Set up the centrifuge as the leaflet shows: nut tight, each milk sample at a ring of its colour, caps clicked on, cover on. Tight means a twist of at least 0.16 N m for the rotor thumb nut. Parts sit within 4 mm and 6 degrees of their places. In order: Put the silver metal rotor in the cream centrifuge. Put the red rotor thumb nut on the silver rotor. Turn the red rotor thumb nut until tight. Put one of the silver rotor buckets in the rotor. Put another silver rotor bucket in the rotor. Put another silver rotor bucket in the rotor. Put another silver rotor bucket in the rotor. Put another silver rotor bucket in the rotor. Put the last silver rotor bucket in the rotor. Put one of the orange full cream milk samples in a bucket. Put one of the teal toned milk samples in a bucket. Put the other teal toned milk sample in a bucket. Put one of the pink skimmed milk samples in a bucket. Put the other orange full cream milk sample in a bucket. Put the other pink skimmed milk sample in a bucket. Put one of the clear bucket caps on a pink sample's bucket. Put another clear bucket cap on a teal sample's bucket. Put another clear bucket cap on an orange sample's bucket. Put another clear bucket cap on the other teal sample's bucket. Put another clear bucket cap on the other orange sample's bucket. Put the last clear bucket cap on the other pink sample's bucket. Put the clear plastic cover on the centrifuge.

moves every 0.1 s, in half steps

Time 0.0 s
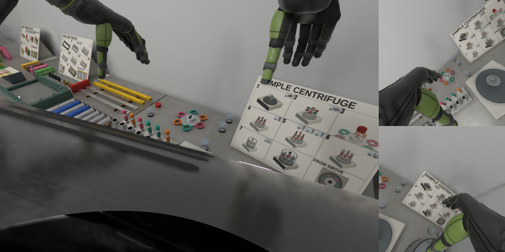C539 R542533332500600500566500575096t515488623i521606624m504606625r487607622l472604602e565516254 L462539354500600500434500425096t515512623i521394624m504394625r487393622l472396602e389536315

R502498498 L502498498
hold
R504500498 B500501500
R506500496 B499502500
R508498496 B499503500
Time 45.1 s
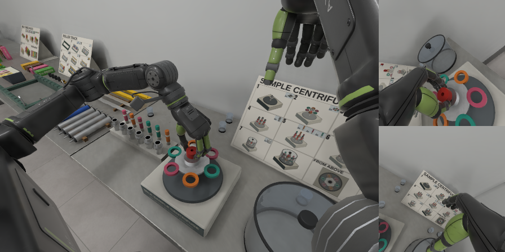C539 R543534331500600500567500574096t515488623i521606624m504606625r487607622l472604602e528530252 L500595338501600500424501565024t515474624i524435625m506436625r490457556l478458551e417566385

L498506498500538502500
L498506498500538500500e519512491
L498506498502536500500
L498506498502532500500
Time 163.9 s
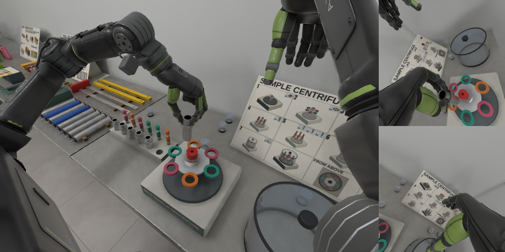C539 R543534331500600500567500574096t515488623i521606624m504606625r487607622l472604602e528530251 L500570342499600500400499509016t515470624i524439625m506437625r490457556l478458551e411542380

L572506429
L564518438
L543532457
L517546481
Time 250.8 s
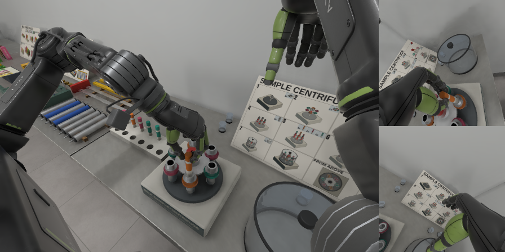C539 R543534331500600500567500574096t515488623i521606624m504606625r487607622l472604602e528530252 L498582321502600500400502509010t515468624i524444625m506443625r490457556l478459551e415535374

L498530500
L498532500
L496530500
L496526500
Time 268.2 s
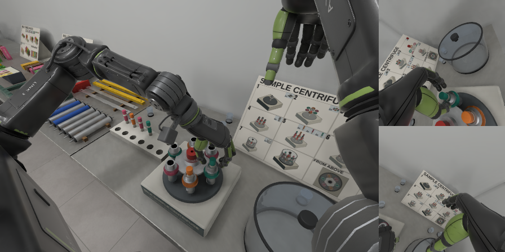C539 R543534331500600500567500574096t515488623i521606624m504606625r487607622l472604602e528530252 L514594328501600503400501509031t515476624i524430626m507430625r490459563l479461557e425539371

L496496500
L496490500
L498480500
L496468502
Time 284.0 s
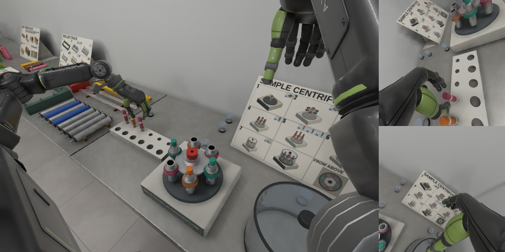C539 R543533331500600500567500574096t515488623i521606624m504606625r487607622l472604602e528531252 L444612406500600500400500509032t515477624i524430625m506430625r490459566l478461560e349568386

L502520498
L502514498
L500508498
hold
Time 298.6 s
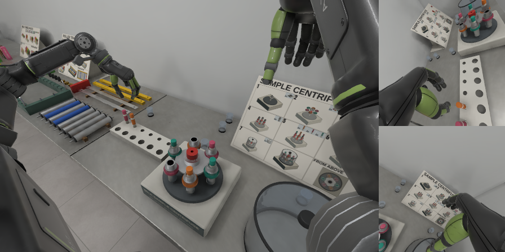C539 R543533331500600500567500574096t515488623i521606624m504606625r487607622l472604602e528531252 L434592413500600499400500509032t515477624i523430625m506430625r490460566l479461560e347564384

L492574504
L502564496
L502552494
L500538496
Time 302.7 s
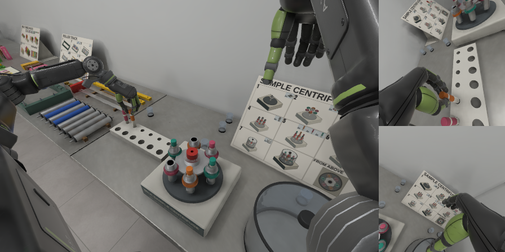C539 R543533331500600500567500574096t515488623i521606624m504606625r487607622l472604602e528531252 L434610413500600500400500509010t515468624i524444625m506442625r490460560l479461555e344568383

L500458498r500499497l500499498
L500450498
L500438498
L500428498t500490497r499499499l500499499
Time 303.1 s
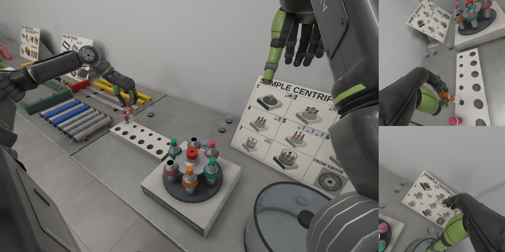C539 R543533331500600500567500574096t515488623i521606624m504606625r487607622l472604602e528531252 L433599413500600500400500509010t515468624i524444625m506442625r490459557l479460552e345566384

L504418496
L509408489e524464504
L523408479r500499499l500499499
L540418463
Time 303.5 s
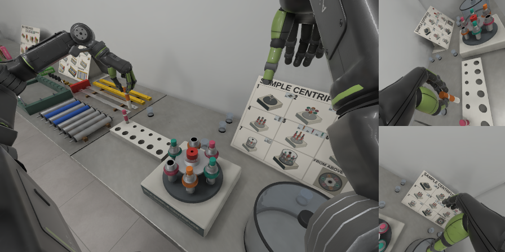C539 R543534331500600500567500574096t515488623i521606624m504606625r487607622l472604602e528531252 L436581412500600500400500509010t515468624i524444625m506442625r490458557l478459551e350559385

L555440450
L566464440
L572482433e540470505
L572494431
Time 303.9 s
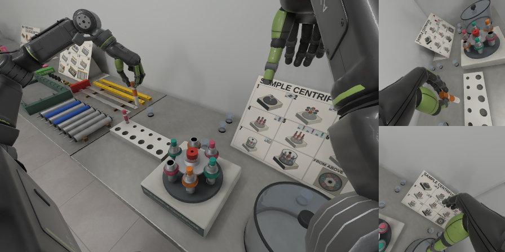C539 R543533331500600500567500574096t515488623i521606624m504606625r487607622l472604602e528531252 L449572400500600500400500509010t515468624i524444625m506442625r490458556l478458551e359552386

L572498429
L574500429500500498500
L576500433e556472502
L576498435
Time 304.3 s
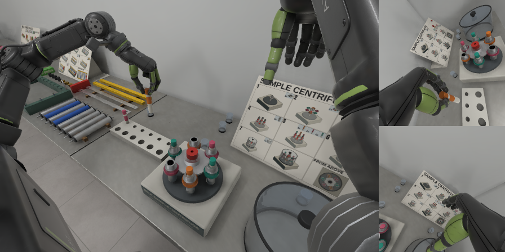C539 R543533331500600500567500574096t515488623i521606624m504606625r487607622l472604602e528530252 L465572386500600500400500509010t515467624i524444625m506442625r490458556l478458551e370547387

L576496433
L576500431e570472492
L574498433
L572496433t500489497r500499500
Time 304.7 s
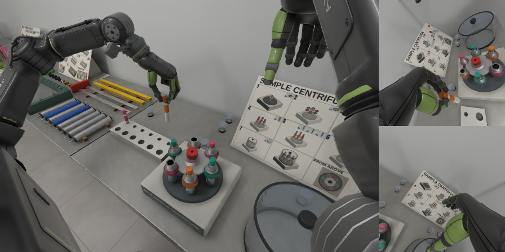C539 R543534331500600500567500574096t515488623i521606624m504606625r487607622l472604602e528530252 L482572372500600500400500509010t515467624i524444625m506442625r490458556l478458551e385541386

L568496438t500490497
L563496444e563478478
L553496453502500498500
L542496459
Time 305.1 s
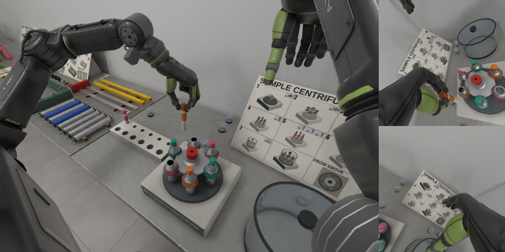C539 R543534331500600500567500574096t515488623i521606624m504606625r487607622l472604602e528530252 L496572360500600500400500509010t515467624i524444625m506442625r490457556l478458551e399536381

L530498466500500498500
L522500473
L513502483
L504506494500500498500
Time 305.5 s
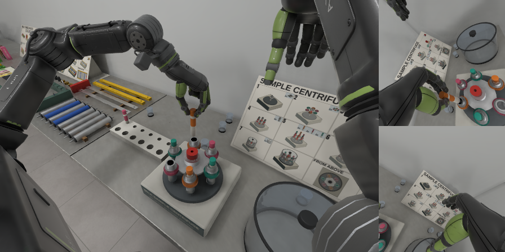C539 R543534331500600500567500574096t515488623i521606624m504606625r487607622l472604602e528530252 L501572354501600500400501509010t515467624i524444625m506442625r490457556l478458551e405535379

L498510498
L496512500
L496508498
hold
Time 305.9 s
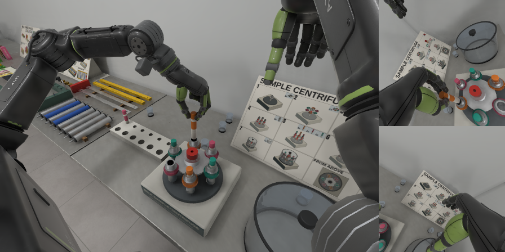C539 R543534331500600500567500574096t515488623i521606624m504606625r487607622l472604602e528530252 L502575354501600500400501509010t515467624i524444625m506442625r490457556l478458551e405536379

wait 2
L498498500
hold
L496500502
hold
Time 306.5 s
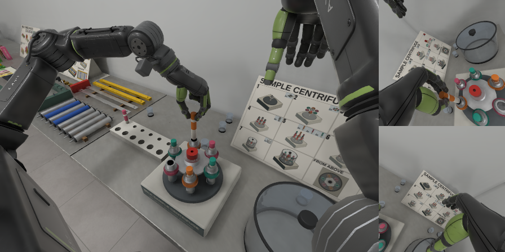C539 R543534331500600500567500574096t515488623i521606624m504606625r487607622l472604602e528530252 L502575354501600500400501509010t515467624i524444625m506442625r490457556l478458551e405536380

L496498500
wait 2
L498500498502500500500
L498502498504500500500
L498504498
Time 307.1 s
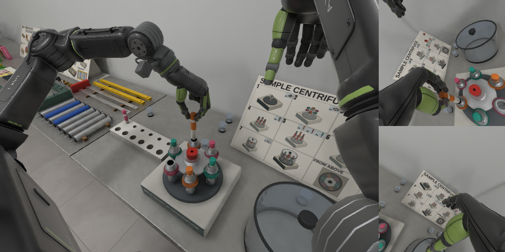C539 R543534331500600500567500574096t515488623i521606624m504606625r487607622l472604602e528530252 L502576354501600501400501509010t515467624i524444625m506442625r490457556l478458551e405536379

L498506498502500500500e502494496
L498508498
L498508498
L498510500
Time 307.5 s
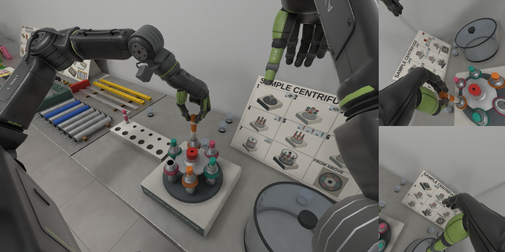C539 R543534331500600500567500574096t515488623i521606624m504606625r487607622l472604602e528530252 L502577354501600502400501509010t515467624i524444625m506442625r490457556l478458551e405536379

L498508500
L498504500
hold
hold
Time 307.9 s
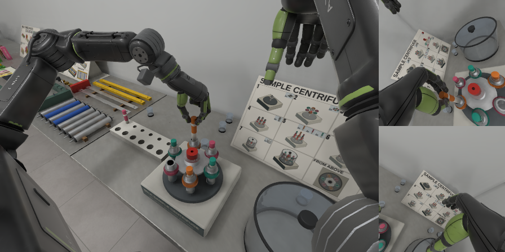C539 R543534331500600500567500574096t515488623i521606624m504606625r487607622l472604602e528530252 L502579354501600502400501509010t515467624i524444625m506442625r490457556l478458551e405536379

hold
L496506498
L496514498
L496522500
L498526500
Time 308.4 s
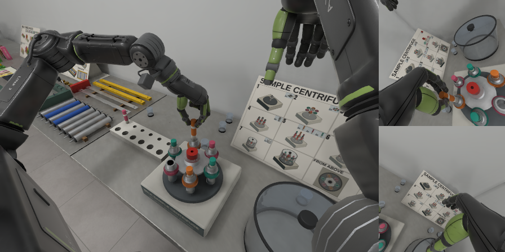C539 R543534331500600500567500574096t515488623i521606624m504606625r487607622l472604602e528530252 L502582354501600502400501509010t515467624i524444625m506442625r490457556l478458551e405537380

L498530498
L498532500
L498530500
L496528500
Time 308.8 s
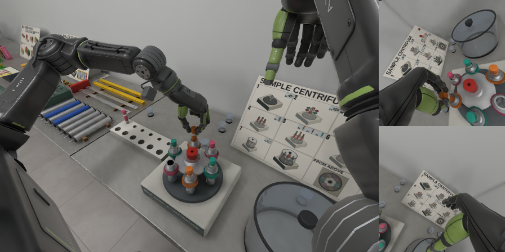C539 R543534331500600500567500574096t515488623i521606624m504606625r487607622l472604602e528530252 L502588354501600502400501509010t515467624i524444625m506442625r490457556l478458551e405540382

L496522500e502502500
L498516498
L498510498
L498508498
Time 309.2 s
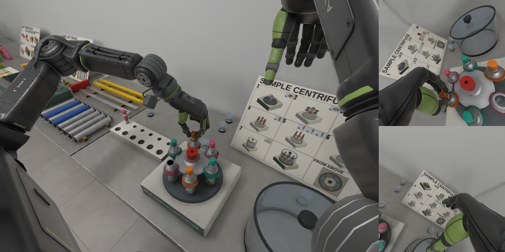C539 R543534331500600500567500574096t515488623i521606624m504606625r487607622l472604602e528530252 L502593354501600502400501509010t515467624i524444625m506442625r490457556l478458551e405541382

L498506500
L496506500
hold
hold
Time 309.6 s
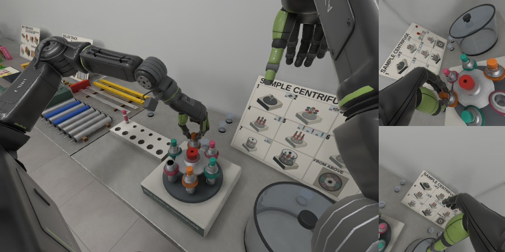C539 R543534331500600500567500574096t515488623i521606624m504606625r487607622l472604602e528530252 L502595354501600502400501509009t515467624i524444625m506442625r490457556l478458551e405541382

hold
Lt500495499i499502499m500503499
L498498500t500499500i500501500m500501500
L498496500t500502500i500498500m500498500
Lt500504500i500496500m500496500
